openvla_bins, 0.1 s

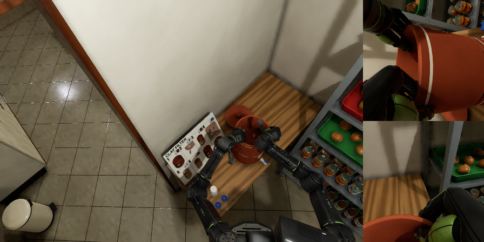R 504 49 1441, -1 -12 99, 97 -23 -2, 2, tips 15 38 124, 21 55 125, 4 56 125, -13 53 122, -28 52 109. L 320 89 1443, 0 -12 99, -97 22 2, 3, tips 16 -36 124, 21 -54 126, 6 -55 126, -12 -58 121, -28 -49 109. Base. Camera 1645, -13 -47 -88

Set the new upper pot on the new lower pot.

128 129 130 128 128 128 0 128 128 128 128 128 128 128 128 128 128 128 128 128 128 128 128 129 129 128 128 128 1 128 128 128 128 128 128 128 128 128 128 128 128 128 128 128 128 128 128
